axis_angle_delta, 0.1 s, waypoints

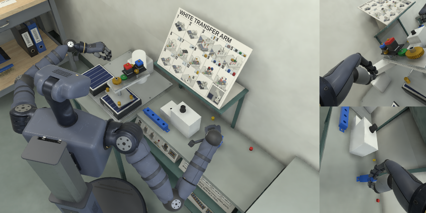R 306 -568 866, 10 -29 -95, 94 33 0, 10, tips 15 35 124, 24 60 125, 7 60 125, -10 42 56, -22 42 51. L 653 82 987, 20 -48 -85, -31 79 -52, 0, tips 11 -40 124, 23 -48 125, 6 -51 125, -10 -41 61, -22 -40 55. Base. Camera -496 -497 2101, 61 15 -78, 22 -98 -2

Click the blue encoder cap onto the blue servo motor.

right position: 1.5 2.5 0.9; rotation: 0.16 -0.06 0.99 3.8; gripper: 0.0; thumb: 0.2 1.6 -0.6; index: -0.1 -0.8 -0.3; middle: 0.0 -0.7 -0.3; ring: 0.0 0.0 0.0; little: 0.0 0.0 0.0
left position: 0.0 0.0 0.0; rotation: -0.51 0.86 -0.07 0.4; thumb: -0.1 -0.3 -0.1; index: 0.0 0.0 0.0; middle: 0.0 0.2 -0.1; ring: 0.0 0.0 0.1; little: 0.0 0.0 0.0
base: 0.0 0.0 0.0
